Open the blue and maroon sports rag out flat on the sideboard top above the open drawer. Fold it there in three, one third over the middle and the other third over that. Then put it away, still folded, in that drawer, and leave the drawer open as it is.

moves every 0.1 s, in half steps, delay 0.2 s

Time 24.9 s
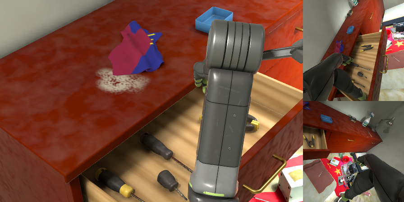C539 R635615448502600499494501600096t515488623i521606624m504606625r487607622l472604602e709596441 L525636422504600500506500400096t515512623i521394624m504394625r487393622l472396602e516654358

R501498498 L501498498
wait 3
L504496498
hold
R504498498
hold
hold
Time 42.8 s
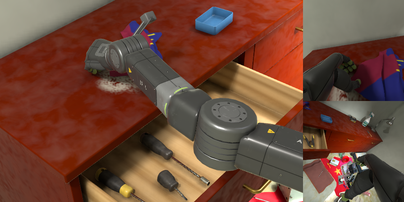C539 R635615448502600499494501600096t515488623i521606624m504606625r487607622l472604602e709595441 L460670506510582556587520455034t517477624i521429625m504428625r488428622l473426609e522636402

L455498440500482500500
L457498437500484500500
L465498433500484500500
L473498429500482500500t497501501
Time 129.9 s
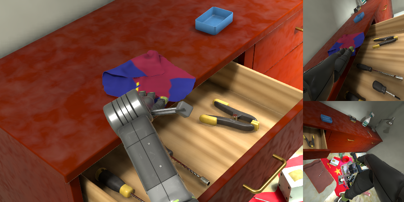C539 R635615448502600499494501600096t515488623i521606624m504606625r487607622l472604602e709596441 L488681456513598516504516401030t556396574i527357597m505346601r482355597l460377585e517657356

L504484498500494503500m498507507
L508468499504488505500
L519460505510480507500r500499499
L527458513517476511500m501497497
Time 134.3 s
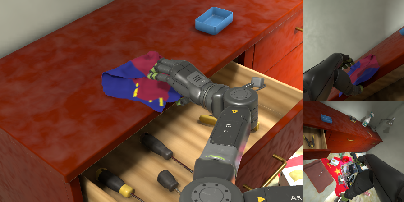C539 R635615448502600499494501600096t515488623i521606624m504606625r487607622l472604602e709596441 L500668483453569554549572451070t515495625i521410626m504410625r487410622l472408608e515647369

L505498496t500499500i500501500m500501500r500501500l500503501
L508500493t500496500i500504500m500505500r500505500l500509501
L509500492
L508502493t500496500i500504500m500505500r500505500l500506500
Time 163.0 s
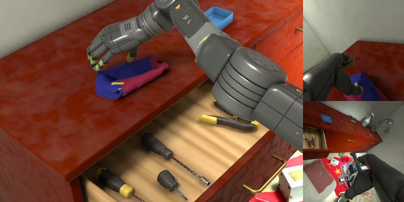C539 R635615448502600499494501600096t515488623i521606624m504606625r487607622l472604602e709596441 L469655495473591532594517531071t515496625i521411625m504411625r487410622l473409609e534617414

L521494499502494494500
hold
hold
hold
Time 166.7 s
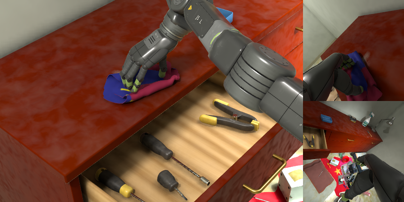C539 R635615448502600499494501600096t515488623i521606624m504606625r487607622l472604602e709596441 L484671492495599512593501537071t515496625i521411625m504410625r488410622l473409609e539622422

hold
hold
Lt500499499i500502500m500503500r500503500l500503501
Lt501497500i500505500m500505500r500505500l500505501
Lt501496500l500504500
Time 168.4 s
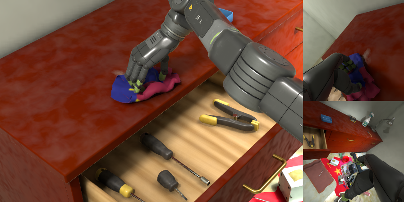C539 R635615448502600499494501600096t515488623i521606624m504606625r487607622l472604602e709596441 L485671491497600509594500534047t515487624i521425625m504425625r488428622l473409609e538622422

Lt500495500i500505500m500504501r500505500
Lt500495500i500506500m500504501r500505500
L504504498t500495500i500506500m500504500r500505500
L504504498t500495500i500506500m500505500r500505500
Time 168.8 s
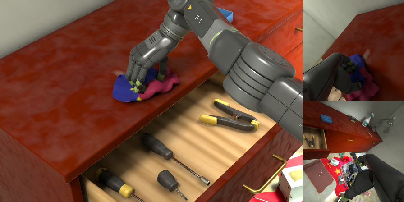C539 R635615448502600499494501600096t515488623i521606624m504606625r487607622l472604602e709596441 L485671491497600509594500535038t515483624i521431626m504430625r488435622l472409609e538622422

Lt500495500i500506500m500505500r500506500
Lt500495500i500506500m500505500r500506500
Lt500495500i500506500m500505500r500506500
Lt500495500i500507500m500505500r500506500
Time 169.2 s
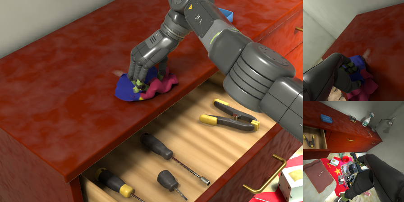C539 R635615448502600499494501600096t515488623i521606624m504606625r487607622l472604602e709596441 L485671491497600509594500534029t515480624i521437626m504435625r488441622l472409609e538622422

Lt500494500i500507499m500505500r500506500
Lt500494500i500507499m500505500r500506499
Lt500494499i500507499m500505500r500506499
Lt500493500i500505500m500505500
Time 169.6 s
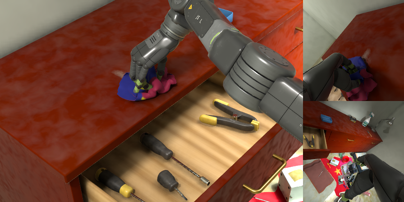C539 R635615448502600499494501600096t515488623i521606624m504606625r487607622l472604602e709596441 L485671491497600509594500534017t515475625i521445625m504443625r488449622l472409609e538621422

Lt500493500i500505500m500505500
Li500505499m500505500
Lt500492500m500505500
Lt500497499m500505500
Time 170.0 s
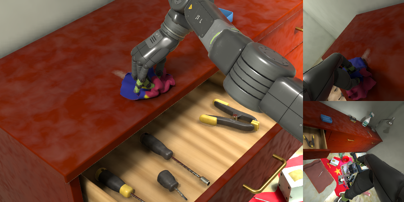C539 R635615448502600499494501600096t515488623i521606624m504606625r487607622l472604602e709596441 L485671491497600509594500534007t515471625i521451625m504448625r488453621l472409609e538621422

Lt501490497i499504498m500502499
Lt501483495i499507497m500503498l500501500
Lt502477493i499510496m500504497
hold
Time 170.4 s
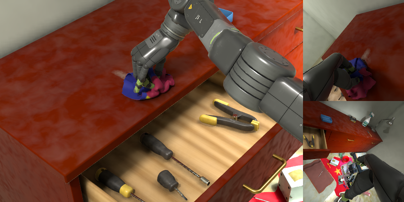C539 R635615448502600499494501600096t515488623i521606624m504606625r487607622l472604602e708596441 L485671491497600509594500534003t515469625i521452625m504451625r488453621l472410609e538622422

Ll500502501
hold
L498502496
L486492492l500499500
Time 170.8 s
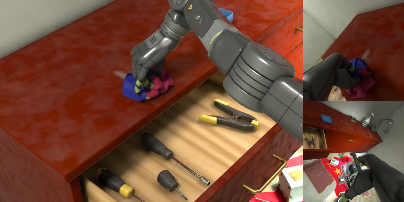C539 R635615448502600499494501600096t515488623i521606624m504606625r487607622l472604602e708596441 L485671491497600509594500534002t515469625i523453625m504451625r488453621l472411609e538622422

L477478487
L481462488
L499448492500502500500
L516442492499514502500
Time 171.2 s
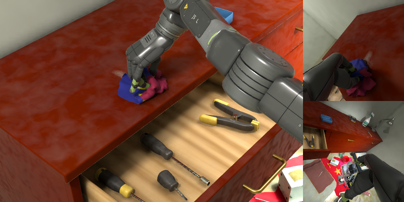C539 R635615448502600499494501600096t515488623i521606624m504606625r487607622l472604602e708596441 L481668490497600509594500535002t515468625i523453625m504451625r488453621l472411609e538621422

L524438488497526500500
L523436483497534500500
L523438483498532499500
L516460489500520500500
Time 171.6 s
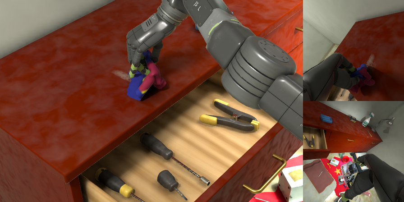C539 R635615448502600499494501600096t515488623i521606624m504606625r487607622l472604602e709596441 L485656488498600508598500520002t515468625i523453625m504451625r488453621l472411609e536614415

L508482496500508500500
hold
hold
hold
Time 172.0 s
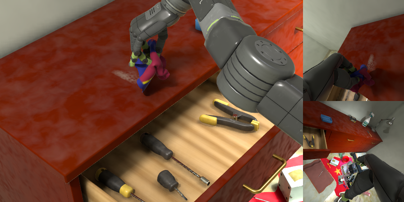C539 R635615448502600499494501600096t515488623i521606624m504606625r487607622l472604602e709596441 L487651487499600507599500511002t515468625i523453625m504451625r488453621l472411609e535612411

hold
hold
hold
hold
L530492490498516499500
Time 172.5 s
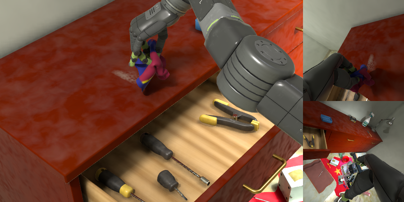C539 R635615448502600499494501600096t515488623i521606624m504606625r487607622l472604602e709596441 L487651487499600507599500511002t515468625i523453625m504451625r488453621l472411609e535611411

L556488483497530500500
L570484478497538500500
L570488478497538500500
L569492479496538499500
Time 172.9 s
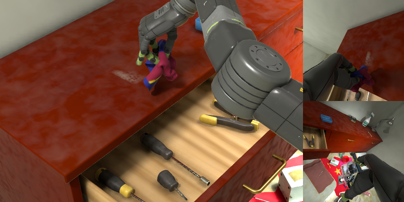C539 R635615448502600499494501600096t515488623i521606624m504606625r487607622l472604602e709596441 L495649485500600506600501494002t516468625i523453625m504451625r488453621l472411609e531610403

L566498480497538498500
L565512474498538499500
L566526470500538500500
L564534469500536500500
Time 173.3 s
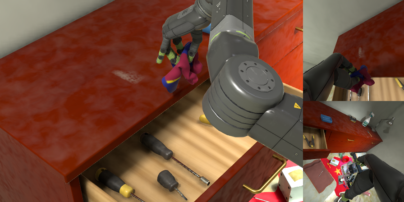C539 R635615448502600499494501600096t515488623i521606624m504606625r487607622l472604602e709596441 L509650481501600504595500467002t516468625i523453625m504451625r488453621l472411609e526612393

L562538469500536497500
L556544473498536499500
L547554478498534499500
L529576489500528500500
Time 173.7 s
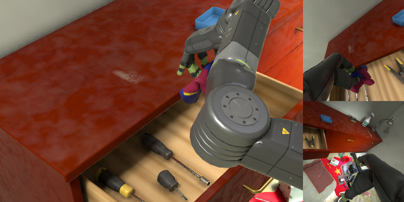C539 R635615448502600499494501600096t515488623i521606624m504606625r487607622l472604602e709596441 L522658476502600504583500444002t516468625i523453625m504451625r488453621l472411609e520619384

L512596497501524498500
L502604501500518500500
L498600503500514500500
L498592503
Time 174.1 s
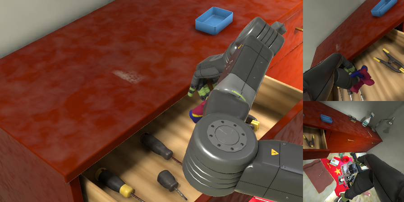C539 R635615448502600499494501600096t515488623i521606624m504606625r487607622l472604602e709596441 L525677475503600503572500430002t516468625i523453625m504451625r488453621l472411609e517628381

L500584500
L509570492
L517556485
L521544483
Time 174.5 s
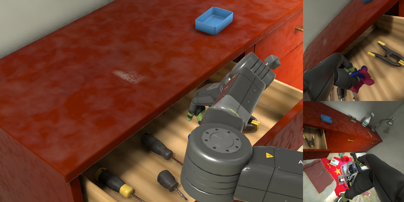C539 R635615448502600499494501600096t515488623i521606624m504606625r487607622l472604602e709596441 L525695475503600503570500428002t516468625i523453625m504451625r488453621l472411609e517632382

L515542487
L501540498e500508513
L490540510
L485538513
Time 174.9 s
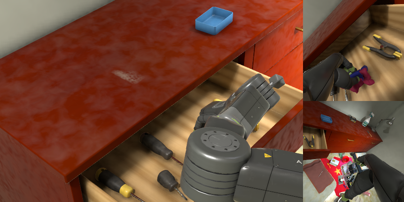C539 R635615448502600499494501600096t515488623i521606624m504606625r487607622l472604602e709596441 L528704473503600503570500428002t516468625i523453625m504451625r488453621l472411609e517634383

L486532512
L491526506
L496522502
L498512499
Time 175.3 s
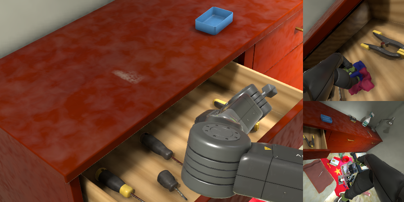C539 R635615448502600499494501600096t515488623i521606624m504606625r487607622l472604602e709596441 L525712476503600503570500428002t516468625i523453625m504451625r488453621l472411609e517634387

hold
L501498498
hold
hold
hold
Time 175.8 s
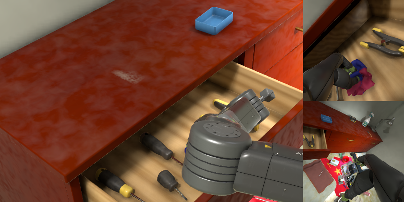C539 R635615448502600499494501600096t515488623i521606624m504606625r487607622l472604602e709596441 L525714476503600503570500428002t516468625i523453625m504451625r488453621l472411609e518634388

hold
L500498500
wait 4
Lt501483495i498505498m500500499r499496501l500498499
Lt499502500i500488503m500488502r497480503l500497499
Lt499522500i499465503m500463502r498463502l501497499
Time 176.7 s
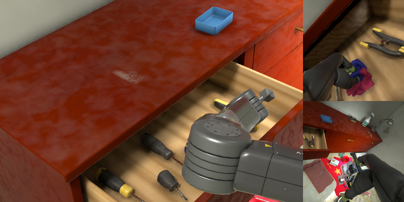C539 R635615448502600499494501600096t515488623i521606624m504606625r487607622l472604602e709596441 L524714476503600503570500428002t516468625i523453625m504451625r488453621l472411609e518634388

Lt500530500i499458501m501461501r498461500l501495498
Lt500527499i499465497m501472498r501474498
Lt500514499i497477495m501487498r502489498
Lt500505499i498491497m500496499r502496499
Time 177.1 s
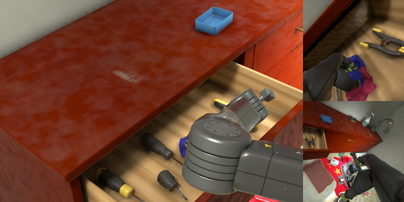C539 R635615448502600499494501600096t515488623i521606624m504606625r487607622l472604602e709596441 L524714476503600503570500428047t515485626i522425628m504420627r485420624l472409608e518634388

Lt500501500i499499500r501498499
Li501503501
L501498498i501503501
hold
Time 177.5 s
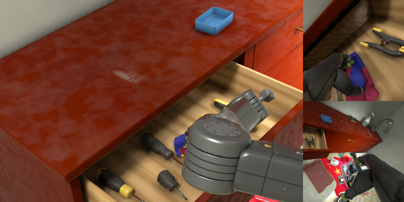C539 R635615448502600499494501600096t515488623i521606624m504606625r487607622l472604602e709596441 L524714476503600503570500428077t515498624i520405625m504408625r487408622l473409608e518634388

L501500498i500501500
hold
hold
L501500498
